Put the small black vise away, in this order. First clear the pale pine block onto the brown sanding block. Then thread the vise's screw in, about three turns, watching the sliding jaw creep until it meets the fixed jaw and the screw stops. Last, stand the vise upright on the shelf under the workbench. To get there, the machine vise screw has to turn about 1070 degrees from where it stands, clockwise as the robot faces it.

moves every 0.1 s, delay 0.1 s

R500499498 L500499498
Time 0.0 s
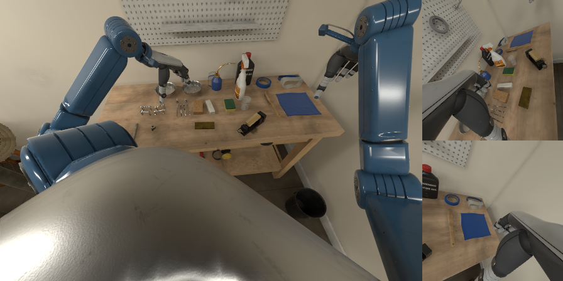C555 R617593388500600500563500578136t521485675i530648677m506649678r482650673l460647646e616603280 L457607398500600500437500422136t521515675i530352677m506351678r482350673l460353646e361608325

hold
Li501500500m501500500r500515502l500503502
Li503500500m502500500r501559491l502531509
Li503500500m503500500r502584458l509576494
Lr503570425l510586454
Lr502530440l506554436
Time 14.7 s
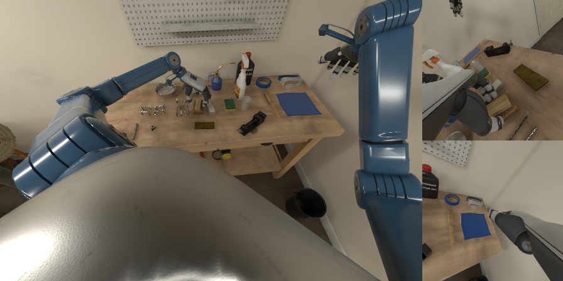C555 R616593388500600500563500578003t576633623i540682659m506632679r479650670l447649643e616603279 L478658436500600500400500506054t521472677i534396678m509396678r486443594l470445584e378594357

Rt476484507i501484508r504433418l516426433
Rt486496499i500490504r501486449l510479442
Rt496496503m500501492r501500486l503501476
Rt499496501r500501492l502501493
R499499498500499499500r500502494l501500497 L500493498
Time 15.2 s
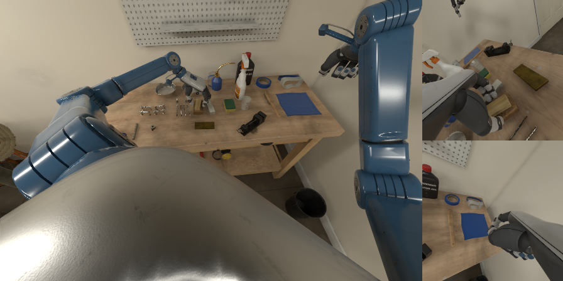C555 R616592388500600500563500578000t547614634i541656672m507557591r486552589l468553579e616603279 L478658436500600500400500506054t521472677i534396678m509396678r486443594l470445584e378594357

R495500498499496498500t499498500r500500497e504495499 L500484498
R490501497498493496500r500501499e510490498 L500470499
R486502496496490493500e513487497 L501456499
R481503495495487491500e516483496 L504448497500500499500
R479504495495485491500e520476495 L508446494499500496500
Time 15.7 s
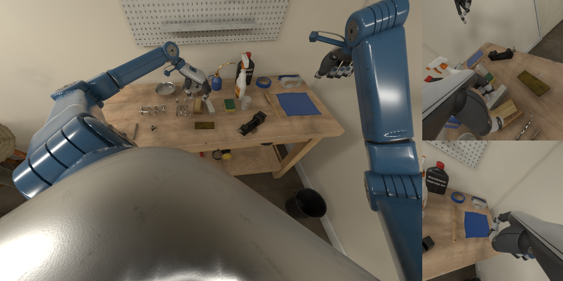C555 R612594387509599496553499585000t546611634i541656672m507557591r486554584l469553577e620600278 L478643436501600501400501506054t521472677i534396678m509396678r486443594l470445584e377589358

R479505495495485491500e520473495 L512447492499500493500
R479506495495485491500e518471497 L515449490499500491500
R478505495495485492500e517467498 L516450489499500490500
R478504495495485492500e514465500 L516449489499500490500
R480503495495485492500e508471502 L517448490499500490500
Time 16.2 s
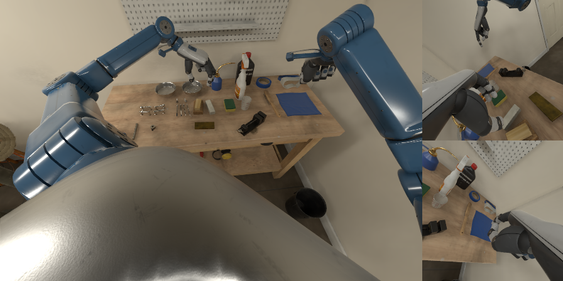C555 R601597385530595491527501596000t546611634i541656672m507557591r486554584l469553577e631585275 L486616432515599500401515506054t521472677i534396678m509396678r486443594l470445584e375582360

R479504495495485492500e500484505 L519450489499500490500
R480504495495485492500 L520451489499500489500
R480505494495485491500 L520452490499500489500
R479505494495485491500 L519455491499500490500e513504510
R479505494495486491500 L517459491499500492500
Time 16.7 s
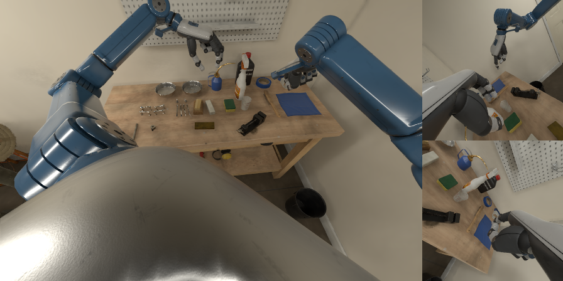C555 R591600383549587493500508600000t546611634i541656672m507557591r486554584l469553577e633576277 L498589427532595498406532506054t521472677i534396678m509396678r486443594l470445584e378582362

R479505494494486491500 L513467492499500493500
R480506493494485491500 L509478493499500495500
R480506494495485491500 L505487496500500497500
R479506494495485491500 L502494497500500498500
R479506493494485491500
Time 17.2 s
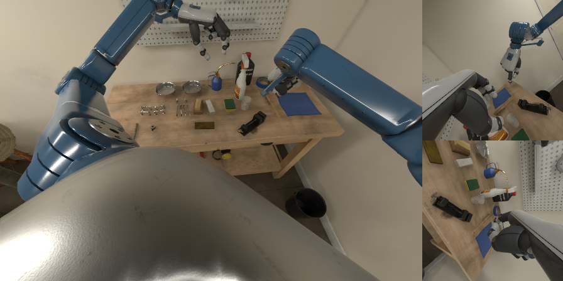C555 R581603381566576501476521595000t546611634i541656672m507557591r486554584l469553577e630573280 L503576425540592498409540506054t521472677i534396678m509396678r486443594l470445584e381582365

R480506493494486491500
R481506493495486491500e494492507
R481506493495485491500
R481506493495485491500
R481506493494486491500
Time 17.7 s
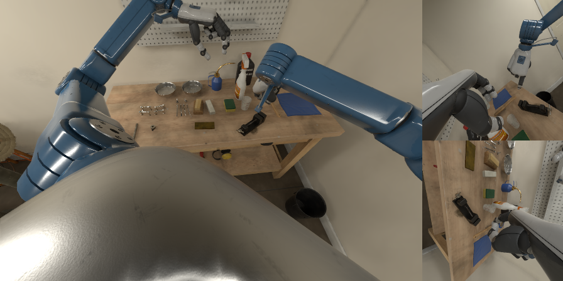C555 R571606379577563513456536582000t546611634i541656672m507557591r486554584l469553577e627569284 L503576425541591497409541506054t521472677i534396678m509396678r486443594l470445584e381582365

R481505494494486491500
R481505494495485491500
R481506493495485491500
R482506492494486491500
R482506492494486491500
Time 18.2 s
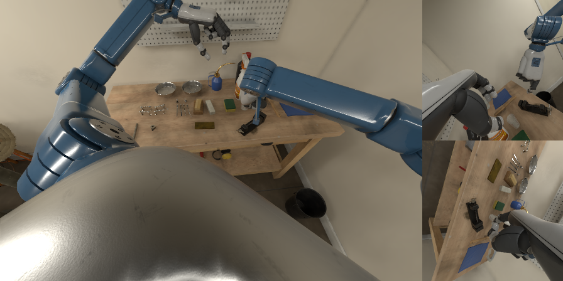C555 R561610377581550530444553563000t546611634i541656672m507557591r486554584l469553577e623565287 L503577425541591497409541506054t521472677i534396678m509396678r486443594l470445584e381582365

R482505493495485491500
R483506493495485491500
R483506493494486490500
R484507493494486490500e491498507
R484507493495485491500e493501505
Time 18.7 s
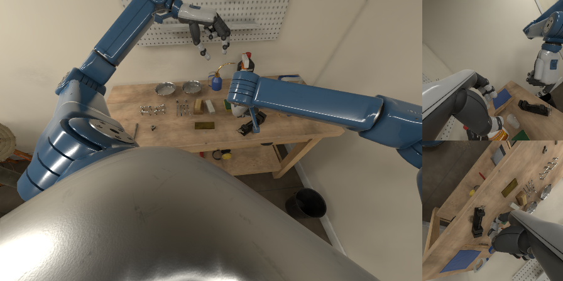C555 R551613376579538547442570541000t546611634i541656672m507557591r486554584l469553577e619561291 L503576425541591497409541506054t521472677i534396678m509396678r486443594l470445584e381582365

R487509494495485491500e494501504
R489509495494486491500
R490514495495488492500
R490520497497491495500
R493526499498495497500
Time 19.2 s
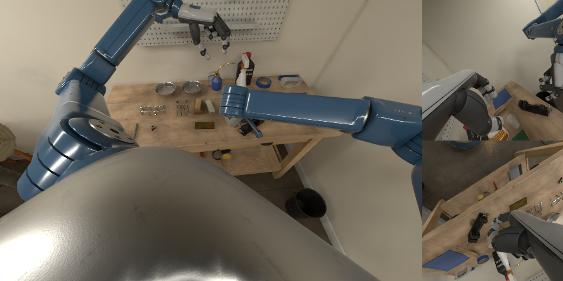C555 R544619374571531564447582519000t546611634i541656672m507557591r486554584l469553577e616560294 L503576425541591497409541506054t521472677i534396678m509396678r486443594l470445584e381582365

R499530500
R502528500e499533496
R503521500e500536494
R502512499
R501504499
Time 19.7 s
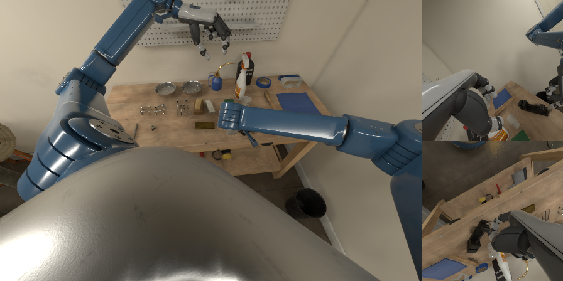C555 R543633375570531565448584517000t546611634i541656672m507557591r486554584l469553577e614572293 L504576425541591497409541506054t521472677i534396678m509396678r486443594l470445584e381582365

hold
hold
hold
hold
hold
R501498497
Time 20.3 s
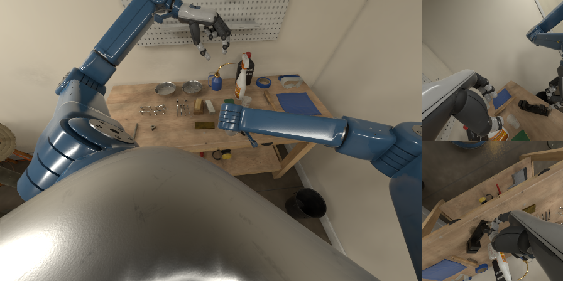C555 R544634375570531565448584517000t546611634i541656672m507557591r486554584l469553577e614573293 L504576425541591497409541506054t521472677i534396678m509396678r486443594l470445584e381582365

R501497497
hold
hold
hold
R503499502
R507499506
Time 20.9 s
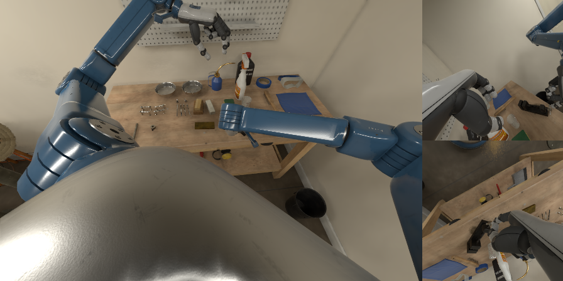C555 R544633375570531565448583517000t546611634i541656672m507557591r486554584l469553577e615573293 L504576425541591497409541506054t521472677i534396678m509396678r486443594l470445584e381582365

R509499508
R509500506
R508502498
R508505491500499500500
R507508489
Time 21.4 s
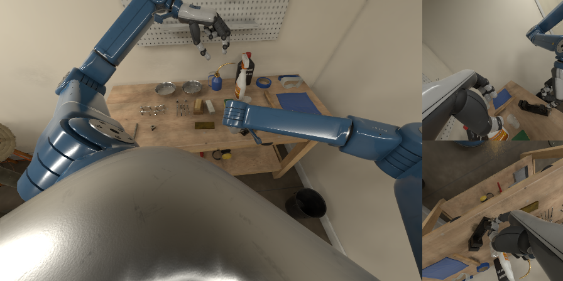C555 R548634378570531565448584517000t546611634i541656672m507557591r486554584l469553577e617573291 L503576425541591497409541506054t521472677i534396678m509396678r486443594l470445584e381582365

R507511491
R505514494
R502514497i501502499
R499514501
R497513504i501503499
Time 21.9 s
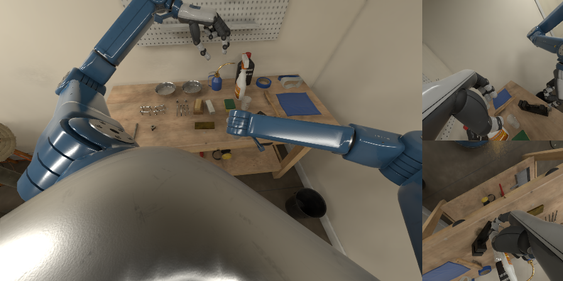C555 R551640375569531565448583517000t546611634i540654673m507557591r486554584l469553577e619576288 L503576425541591497409541506054t521472677i534396678m509396678r486443594l470445584e381582365

R494509507i501504499
R491505509
R490501510
R489497510i499502499
R490491510e489507505
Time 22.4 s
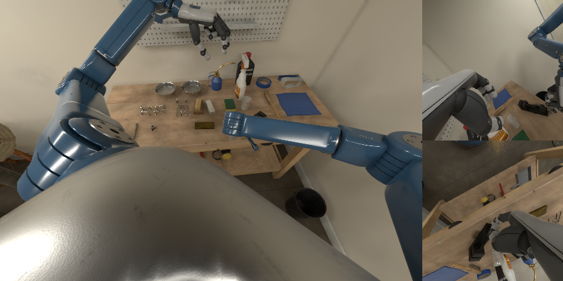C555 R547645380570530565448584516000t546611634i542657672m507557591r486554584l469553577e615579291 L503576425541591497409541506054t521472677i534396678m509396678r486443594l470445584e381582365

R493487509i498501499e491516501
R496484505i498499500e495520497
R498482501i497497501e496517497
R501482497e499508498
R504484494i498495502
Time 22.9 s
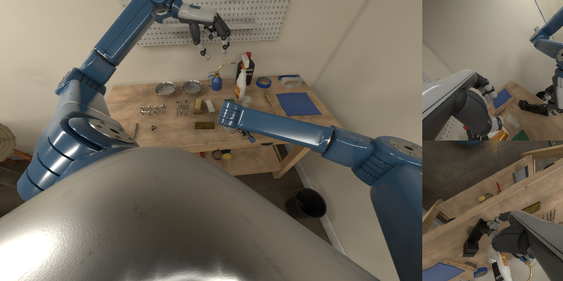C555 R544639384569531565447584516000t546611634i541660670m507557591r486554584l469553577e611586291 L503576425541591497409541506054t521472677i534396678m509396678r486443594l470445584e381582365

R507487492i499495502
R510491489i500494502
R511495487
R511498487i501496502
R507500491i502497501
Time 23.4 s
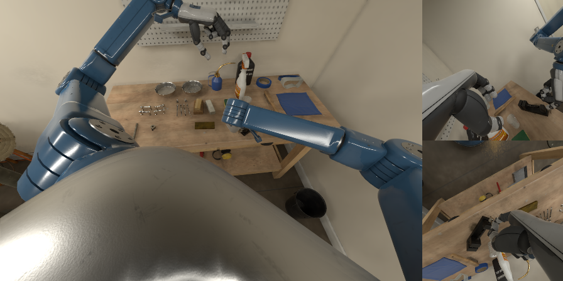C555 R547633380569531566447583516000t546611634i539655672m507557591r486554584l469553577e616585288 L504576425541591497409541506054t521472677i534396678m509396678r486443594l470445584e382582365

Ri502498501
Ri502500500
Ri502502500
hold
Ri501503499
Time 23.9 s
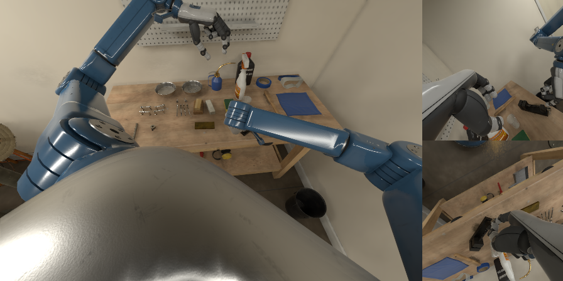C555 R549634378569531565447583517000t546611634i541653674m507557591r486554584l469553577e618585287 L503576425541591497409541506054t521472677i534396678m509396678r486443594l470445584e382582365

hold
Ri501503498
R501500497i501504498
R504505493
R506510490
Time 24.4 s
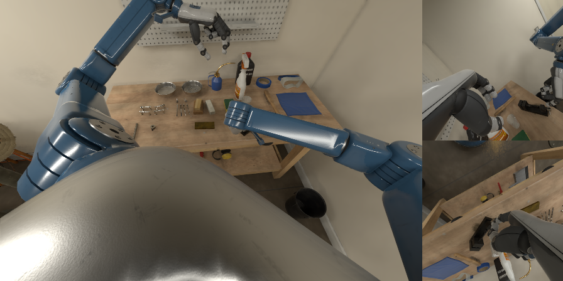C555 R549634378569531565448583517000t546611634i541654673m507557591r486554584l469553577e618585287 L503576425541591497409541506054t521472677i534396678m509396678r486443594l470445584e381582365

R505512492i501504499
R504513495
R501514499
R498515502i501502499
R494512506
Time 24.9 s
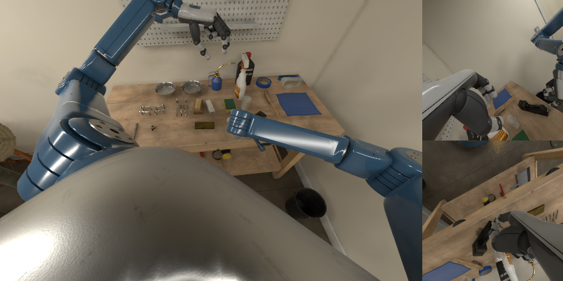C555 R551641375569531565448583517000t546611634i541656672m507557591r486554584l469553577e619588285 L503576425541591497409541506054t521472677i534396678m509396678r486443594l470445584e381582365

R492509508
R491504510
R490500510
R490494510i499501499
R492490510i498500500
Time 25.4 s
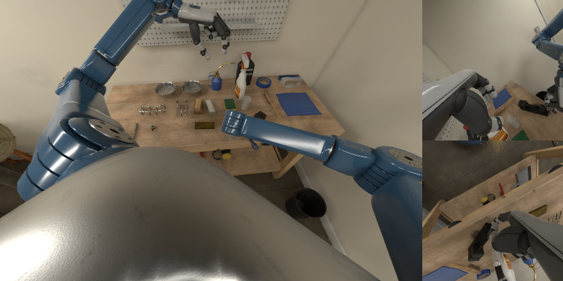C555 R547645380570531565448584516000t546611634i543657672m507557591r486554584l469553577e614591288 L503576425541591497409541506054t521472677i534396678m509396678r486443594l470445584e381582365

R494485508
R496483504e493505502
R499482500i498497501e496512497
R503483497i498496502e500507497
R506485493i498495502
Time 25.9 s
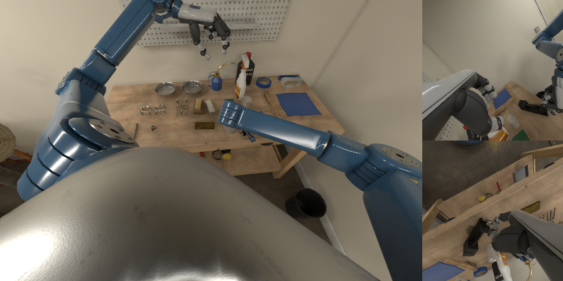C555 R544639384569531565447584516000t546611634i541660671m507557591r486554584l469553577e611592289 L504577425541591497409541506054t521472677i534396678m509396678r486443594l470445584e382582365

R508488490i499495502
R510492489i500495502
R510496488
R511501487i501497501
R510506488
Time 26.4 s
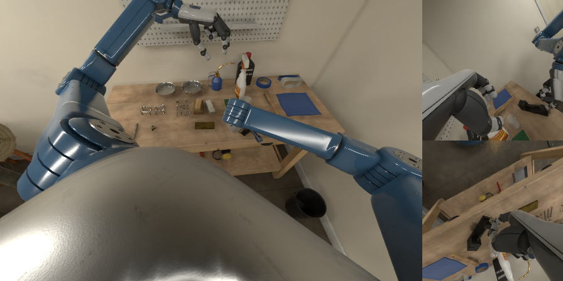C555 R548634380569531566447583516000t546611634i539655673m507557591r486554584l469553577e616591286 L504576425541591497409541506054t521472677i534396678m509396678r486443594l470445584e382582365

R508510490i502499500
R506513492
R503515494i502502499
R500515497i502503499
R497513502
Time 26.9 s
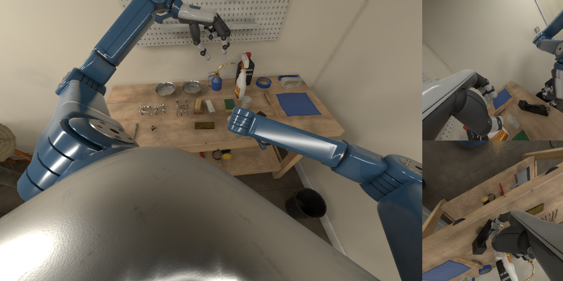C555 R552640376569531565447583517000t546611634i540652674m507557591r486554584l469553577e619594282 L503576425541591497409541506054t521472677i534396678m509396678r486443594l470445584e381582365

R495511506i501504499
R492508508i501504499
R490504509i500504498
R489499510
R489495511i499503499
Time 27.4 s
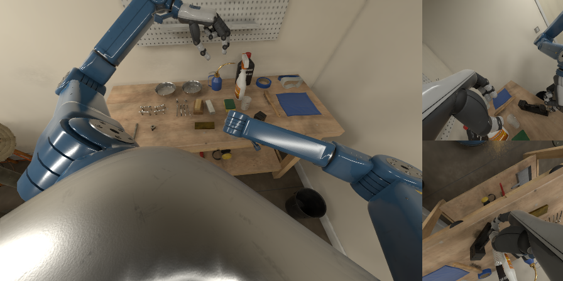C555 R549645380570530565448584516000t546611634i543655673m507557591r486554584l469553577e614596285 L503577425541591497409541506054t521472677i534396678m509396678r486443594l470445584e381582365

R491490510i498502500
R494486507
R497483504i497499501
R501482501
R504482497
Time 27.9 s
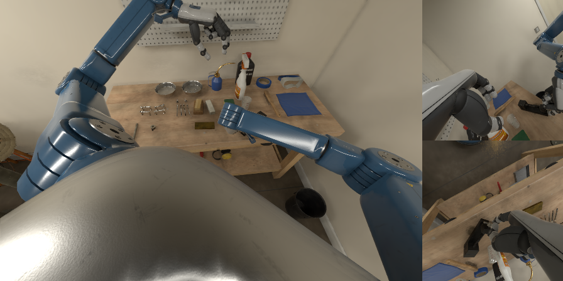C555 R545641384569531565448584516000t546611634i542660671m507557591r486554584l469553577e610594288 L503577425541591497409541506054t521472677i534396678m509396678r486443594l470445584e382582365

R506484492
R508487489
R509492488i500496501
R510499488i501495501
R510504488i501494501
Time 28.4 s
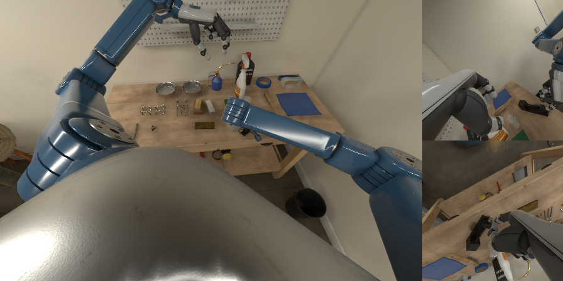C555 R548634381569531566447583516000t546611634i540660671m507557591r486554584l469553577e615591287 L504576425541591497409541506054t521472677i534396678m509396678r486443594l470445584e382582365

R508506490i501493502
R505506493
R502503496i502497501
Ri504499500
Ri505501500
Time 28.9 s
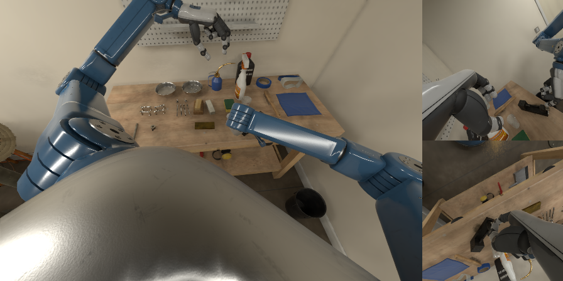C555 R551636378569531566447583517000t546611634i537650674m507557591r486554584l469553577e618593284 L504577425541591497409541506054t521472677i534396678m509396678r486443594l470445584e382582365

Ri506502499
R501499498i506503499
R498494499i507505498
R493488498
R486483491i505505498
R484480487499501500500i500504499
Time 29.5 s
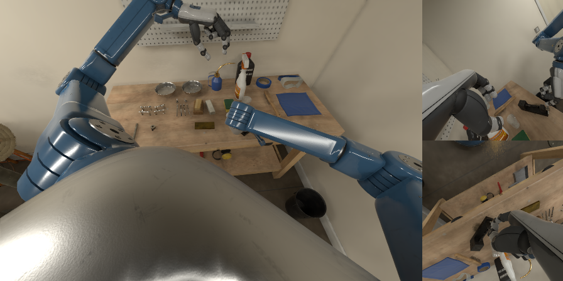C555 R550634378569531565447583517000t546611634i544653673m507557591r486554584l469553577e617592285 L504577425541591497409541506054t521472677i534396678m509396678r486443594l470445584e381582365

R490474493499502502500i497502500
R498472501499504505500 L500499498
R504480506498508509500
R505492508498511513500
R506498508498511514500i499500500
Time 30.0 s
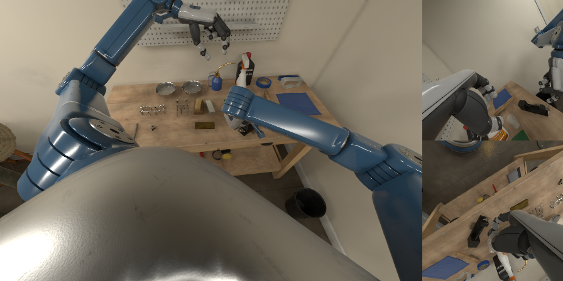C555 R546623376570538560442579518000t546611634i542656672m507557591r486554584l469553577e615589288 L504577425541591497409541506054t521472677i534396678m509396678r486443594l470445584e382582365

R506500508498511514500
R507502509498511514500
R507502511498511514500
R508503511498510514500
R508503510499510514500
